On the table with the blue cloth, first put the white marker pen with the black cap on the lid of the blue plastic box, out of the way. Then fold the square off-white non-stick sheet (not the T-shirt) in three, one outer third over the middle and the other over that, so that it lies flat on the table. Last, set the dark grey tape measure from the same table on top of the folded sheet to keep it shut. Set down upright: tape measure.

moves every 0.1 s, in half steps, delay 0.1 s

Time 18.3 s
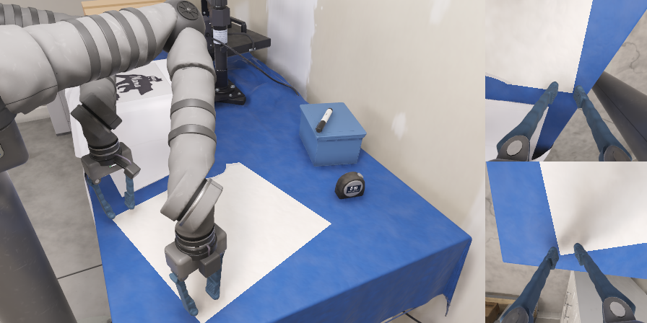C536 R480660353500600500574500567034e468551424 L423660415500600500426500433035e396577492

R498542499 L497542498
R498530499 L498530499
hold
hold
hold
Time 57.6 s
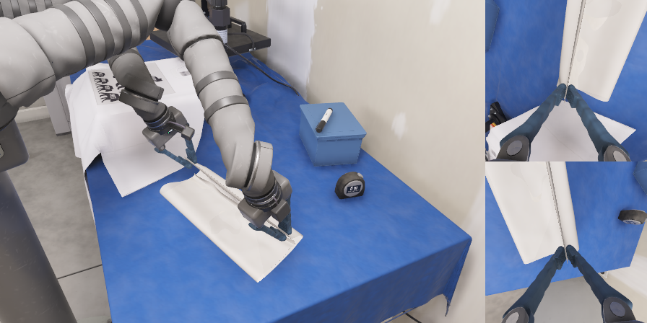C536 R520650389530591529567459562001e464541427 L462649451531591528433542439001e397559497

R487522479 L478526493e506500492
R489522481 L478526493
R489524481 L478528493
R490524479 L478530493
R491526482 L480530494502500501500
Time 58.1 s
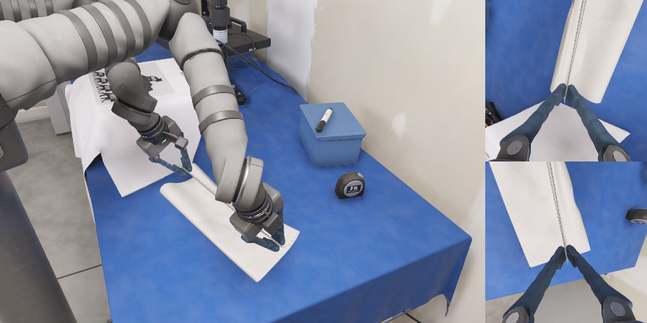C536 R517655386530591529567458562001e466545426 L459654448531591528433542439001e399560495

R492526483e510522492 L482530495
R492526483e510522492 L483530496
R494524484e510522492 L483528496
R497518486e506518494 L488520499
hold
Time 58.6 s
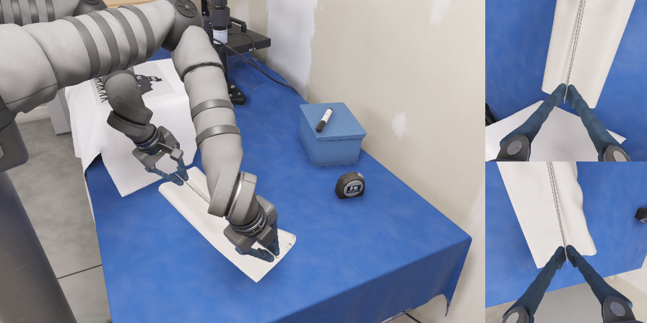C536 R514660383530591529567458562001e467550425 L457660446532591528433542439001e399563493

L492506504
hold
hold
hold
hold
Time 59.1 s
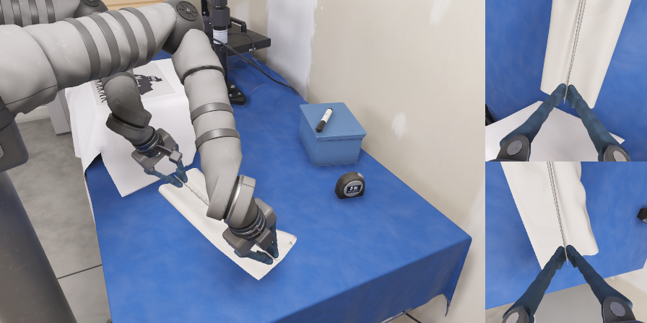C536 R514661383530591529567458562001e467551425 L456661445532591528433542439001e400564493

hold
hold
hold
hold
R508498498 L499502509
R511498502 L502502511
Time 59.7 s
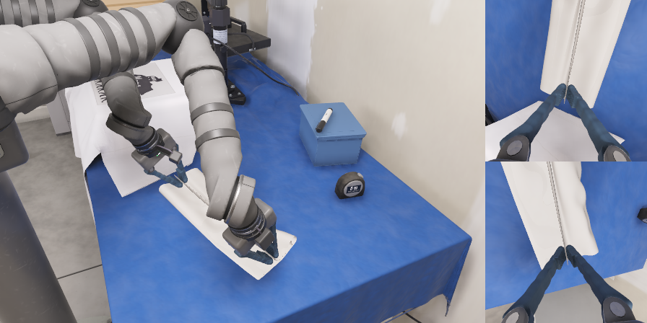C536 R514661383530591529567458562001e467551425 L456661445532591528433542439001e400564493

R513498506 L507502512
R512498508 L507502512
R512498508 L509502511
R510498507 L509500511
R508498506
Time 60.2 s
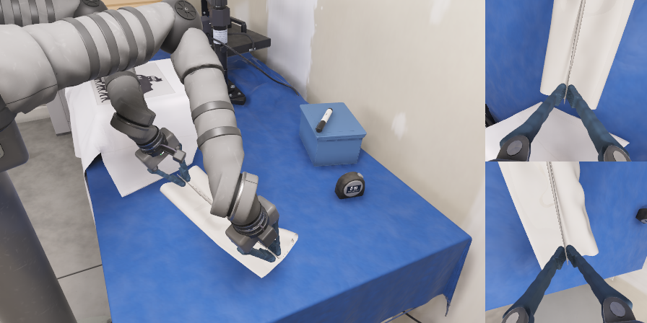C536 R515661385531591529567458562001e467551426 L458661447531591528433542439001e400564493

L502500504
hold
hold
hold
hold
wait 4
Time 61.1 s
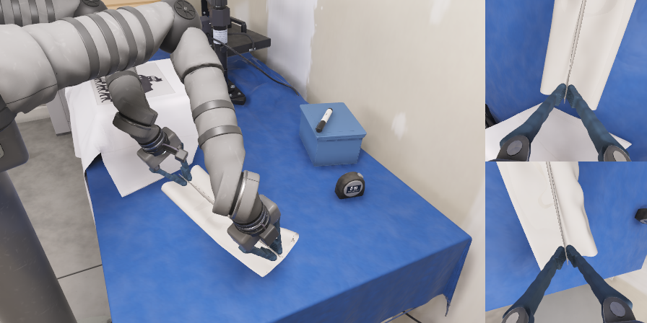C536 R516661385531591529567458561001e466551426 L459661448531591528433542439001e400564493

hold
hold
hold
hold
hold
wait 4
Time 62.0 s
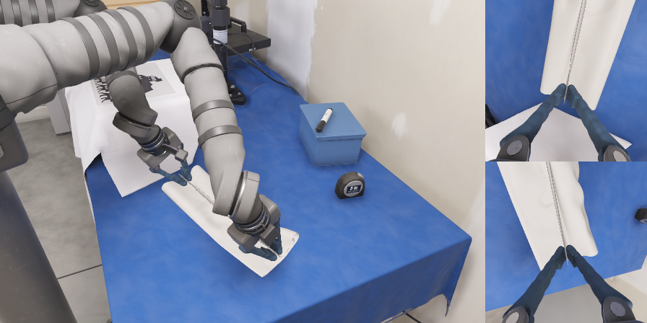C536 R516661385531591529567458561001e466551426 L459661448531591528433542439001e400564493

hold
hold
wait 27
R501500498500500500526 L499500502500500500527
hold
hold
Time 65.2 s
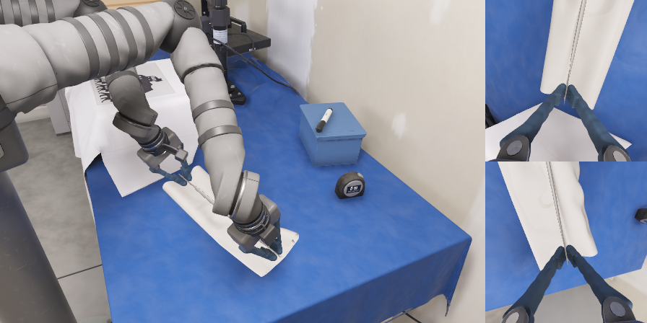C536 R516661385531591529567458561001e466551426 L459661448531591528433542439001e400564493

hold
hold
hold
hold
hold
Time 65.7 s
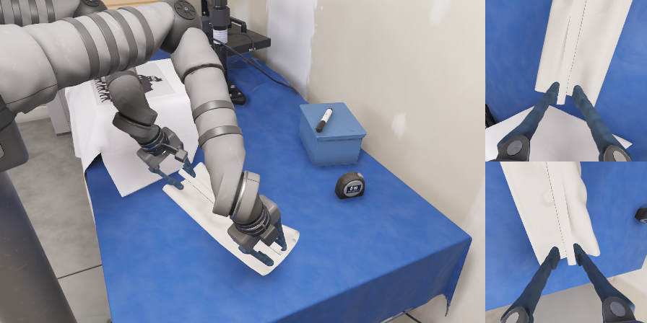C536 R516661385531591529567458561027e466551426 L459661448531591529433542439028e399564493

hold
R493492493496500502500 L491492492497500505500
R484486484493500507500 L484486484493500507500
R477478480491500510500 L477478480491500510500
R476476479489500512500e496466502 L476476479489498512500
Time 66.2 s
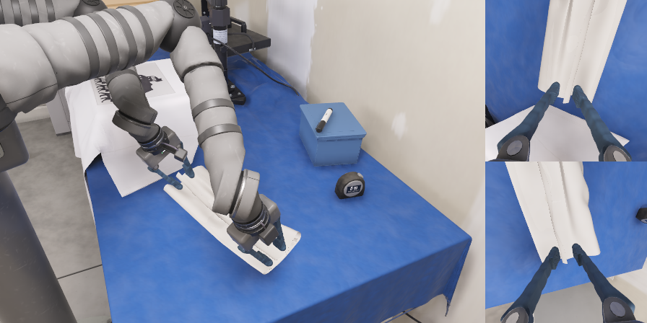C536 R515660384530592527567460562027e466550426 L458660447530592527432540438028e399564493

R478474483488500514500 L481474482488498514500
R483472486487500515500 L486472485486500517500
R490468491481500521500 L490468491482500519500
R496464495476500525500 L493464496477500523500
R501458498475500526500 L498460499475500526500
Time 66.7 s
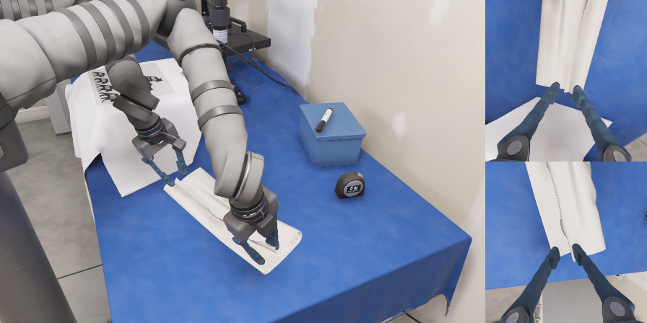C536 R511655381520596519571472565027e464543427 L454655443520596519429527435028e398561496

R503456502475500526500 L502458504474500528500
R504462501477500523500e485472504 L503462502479500524500
R503470502482500519500 L503470502482500519500
R502482501488500511500 L502480501
R500490500494500506500 L502490501494500506500
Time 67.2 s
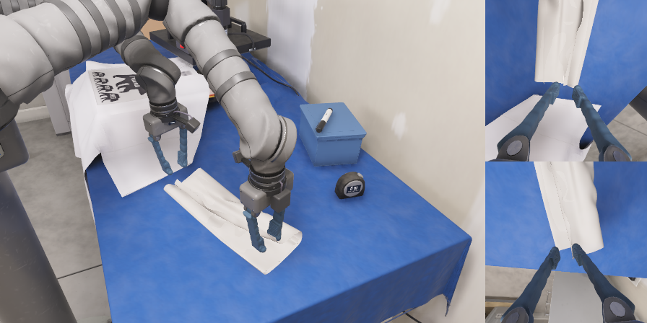C536 R511647381503600503574496568027e460536429 L454647443502600503426504432028e396559499

R500496500
L500500500
hold
hold
hold
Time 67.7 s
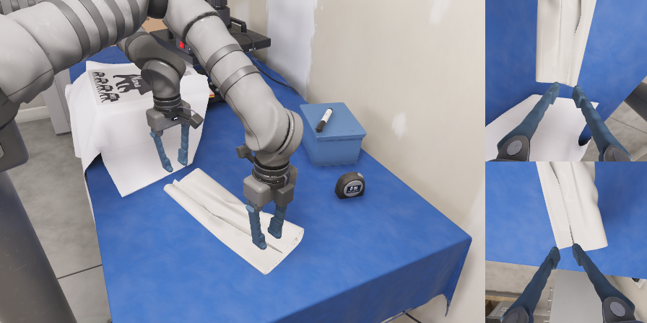C536 R511645381500600500574500568027e459536429 L454645444500600500426500432028e395558499

hold
hold
hold
hold
hold
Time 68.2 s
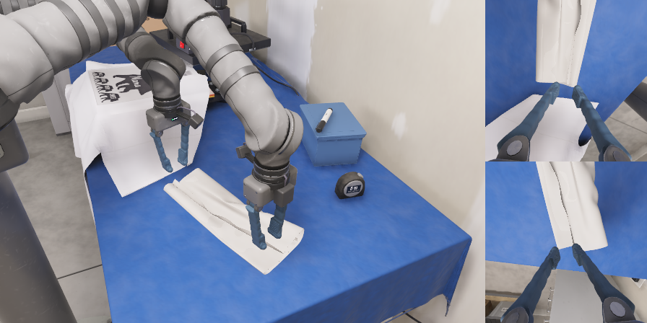C536 R511645381500600500574500568027e459536429 L454645444500600500426500432028e395558499

hold
hold
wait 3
R512502518 L517504507
R525502538 L535508512
R536502558 L551512518
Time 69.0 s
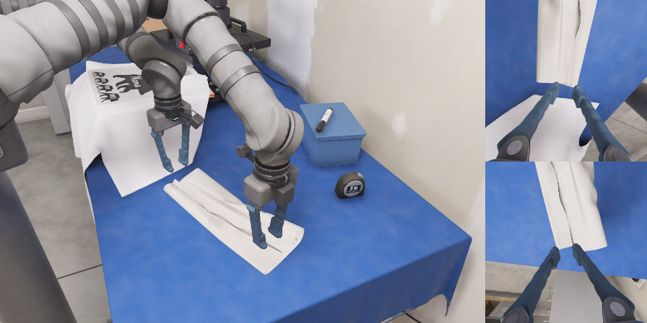C536 R512645382500600500574500568027e459536429 L455646444500600500426500432028e396558499

R540502566 L557514519
R540504566 L559516520
R540508563 L556520521
R531514550e503514499 L545522516
R520520535e506516499 L531524511
